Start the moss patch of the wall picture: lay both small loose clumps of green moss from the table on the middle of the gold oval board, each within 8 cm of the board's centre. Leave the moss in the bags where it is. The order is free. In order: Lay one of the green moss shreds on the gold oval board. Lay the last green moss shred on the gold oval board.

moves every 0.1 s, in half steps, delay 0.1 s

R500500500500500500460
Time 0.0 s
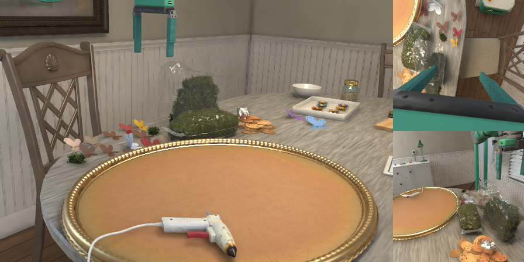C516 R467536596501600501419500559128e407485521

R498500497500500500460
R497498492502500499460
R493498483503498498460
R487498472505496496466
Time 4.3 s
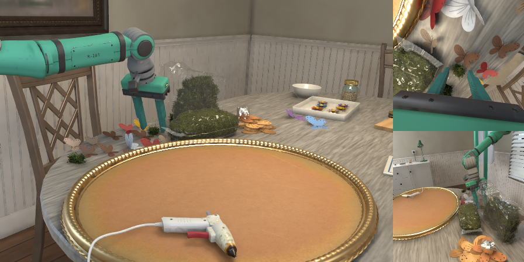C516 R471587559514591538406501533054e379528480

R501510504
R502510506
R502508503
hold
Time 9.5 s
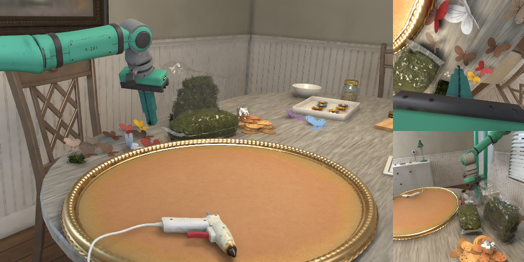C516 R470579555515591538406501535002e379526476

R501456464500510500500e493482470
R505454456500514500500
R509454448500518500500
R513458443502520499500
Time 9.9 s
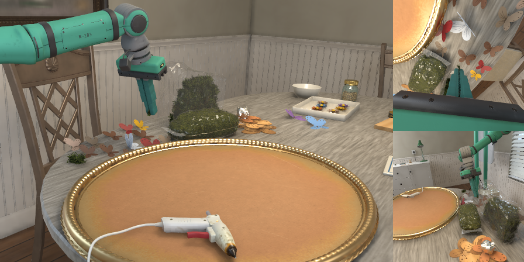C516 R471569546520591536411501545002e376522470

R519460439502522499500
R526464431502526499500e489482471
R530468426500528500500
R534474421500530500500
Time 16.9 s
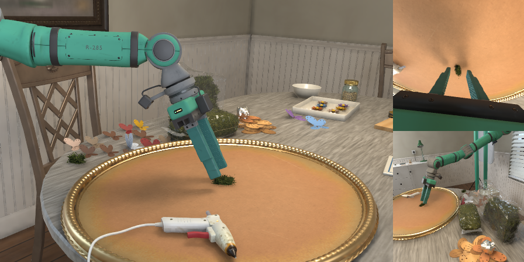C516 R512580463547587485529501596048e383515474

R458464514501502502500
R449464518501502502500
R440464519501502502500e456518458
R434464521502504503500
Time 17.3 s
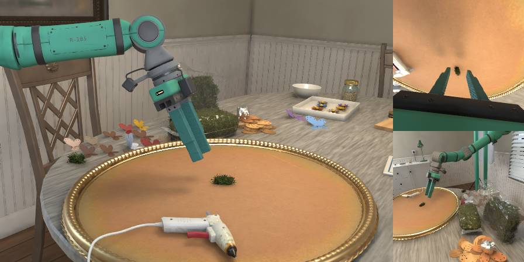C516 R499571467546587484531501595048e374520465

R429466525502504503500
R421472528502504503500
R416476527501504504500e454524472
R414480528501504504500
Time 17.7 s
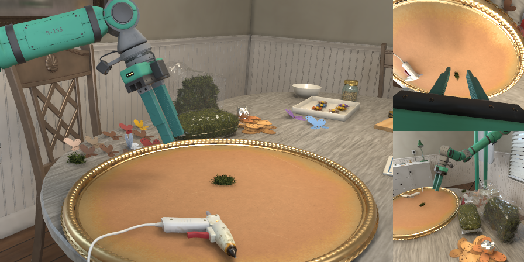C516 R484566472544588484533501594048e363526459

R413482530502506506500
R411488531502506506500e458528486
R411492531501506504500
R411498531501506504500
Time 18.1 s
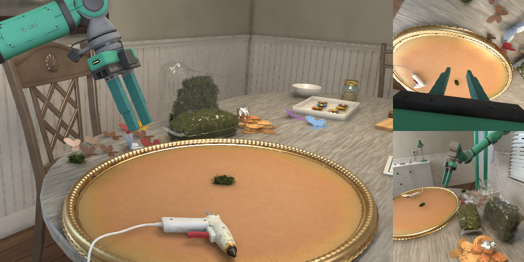C516 R464562479542589482537501593048e353533456

R412500532504504505500e458530496
R414506528502504506500
R417512526501504504500
R425516526501504504500e459532505
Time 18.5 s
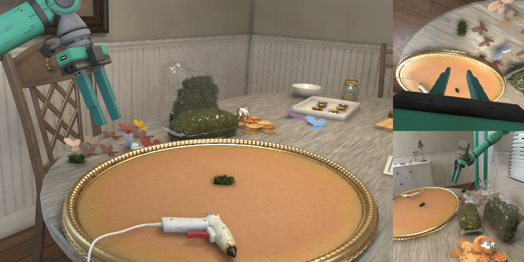C516 R446563486540590482540500592048e342542456

R431522524501504504500e462526503
R438528521501504504500e465508489
R449532518501504504500e467502485
R461534514
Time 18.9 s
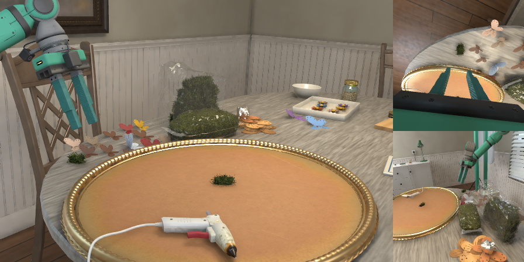C516 R432569490538591481543501590048e334545455

R471534511502502503500
R480532507
R488526504
R494520502
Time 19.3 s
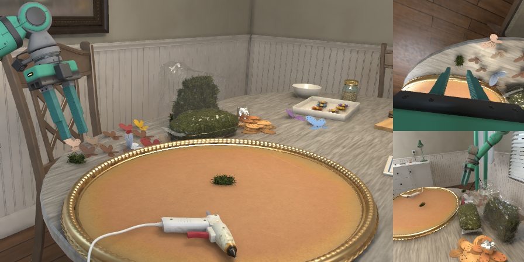C516 R428575492537591482544500590048e328549457

R498512501
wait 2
R500500500
hold
R500502500500502500497
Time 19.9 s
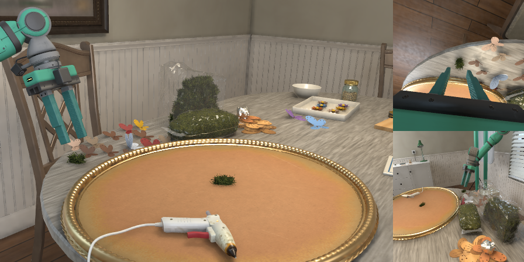C516 R427577492537591482544500590048e327550457

R500506500e500496497
R501512502500500500497
R502522499500502500500
R500530500
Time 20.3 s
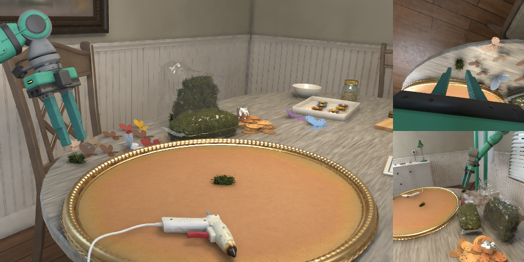C516 R428580492536591481545500589042e327550457

R500534500500504500500
R500532500
R500524500500502500500
R502516499
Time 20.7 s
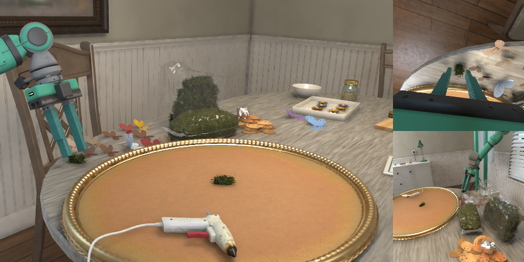C516 R428586492536591481547500588042e324553460

hold
R500502500
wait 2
R500502500
R500506500
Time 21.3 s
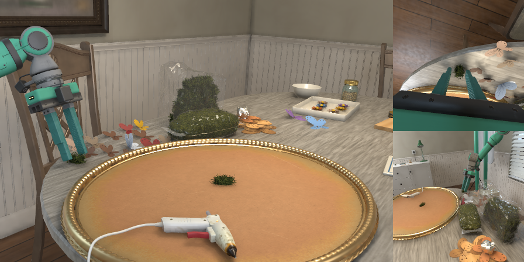C516 R428588492536591480547500588042e324554460

R500510500
R500510500
R498508501
hold
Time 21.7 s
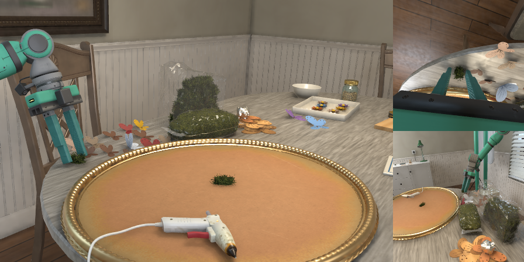C516 R428590492536591480547500588042e323554460

R500500500
hold
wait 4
R501500502500500500497
hold
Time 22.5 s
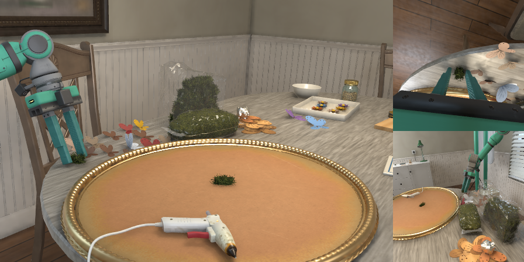C516 R428590492536591480547500588038e323554460

R500500503500500500497
hold
R500500500500500500497
hold
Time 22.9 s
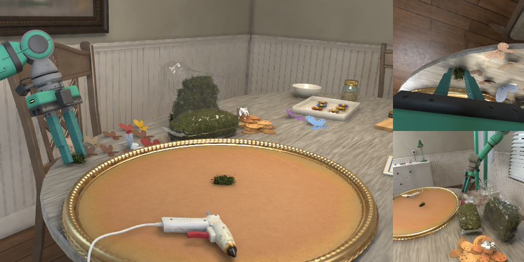C516 R428590492536591480547500588032e323554461

R500500500500500500497
R500500500
R500500500500500500497
hold
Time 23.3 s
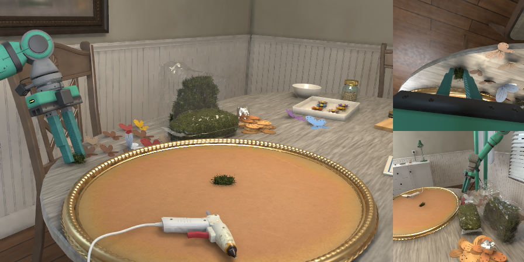C516 R428590492536591480547500588026e323554461

R500500500500500500497
hold
R500500500500500500497
hold
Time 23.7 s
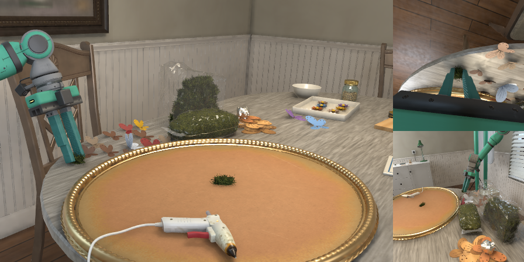C516 R428590492536591480547500588020e323554461

R500500500500500500497
hold
R500500500500500500497
hold
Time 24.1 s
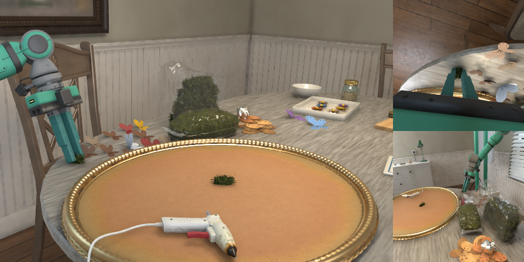C516 R428590492536591480547500588014e323554461

R500500500500500500497
hold
R500500500500500500497
hold
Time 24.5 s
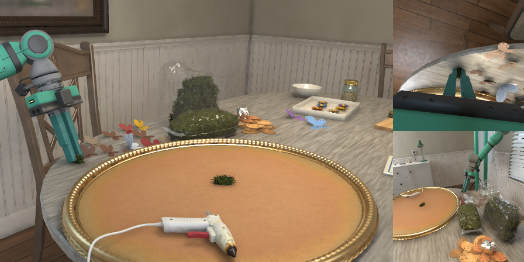C516 R428590492536591480547500588007e323554461

R500500500500500500497
hold
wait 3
R501496502
R501490502
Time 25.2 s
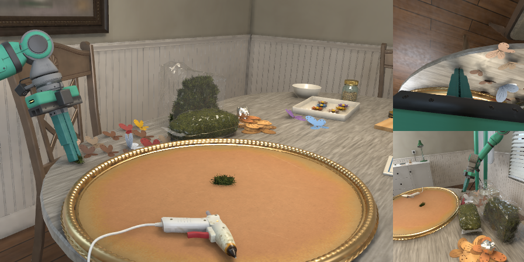C516 R428590492536591480547500588002e323554461

R500482500
R502474499
R503466498
R506460495
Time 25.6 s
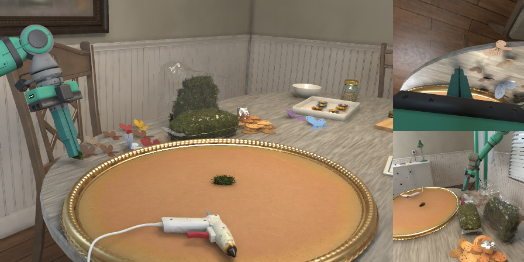C516 R428585492536591481547500588001e325553460

R512452493
R520446490e535470484
R532446486499498498500
R542446479
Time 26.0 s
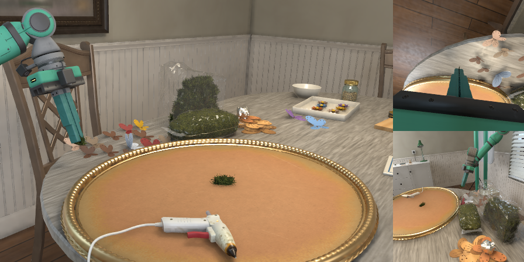C516 R431574490536591480547500588001e333547456

R553452474499496498500
R565460470e546454481
R572468467499496498500
R577474463499496496500
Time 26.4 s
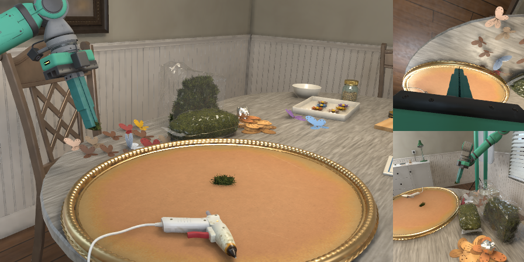C516 R444564484537591481545501589001e343538453

R582482460499494496500e540462493
R587490456499494496500
R588496455499494496500
R588502455499494496500e541464502
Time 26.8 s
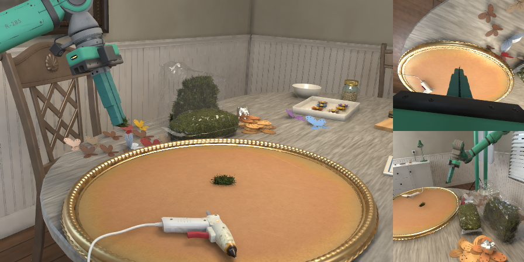C516 R462561475539590482541500591001e353529453

R587508456498494497500
R585514457496494495500
R585518460498496494500e542474516
R584520458498496494500
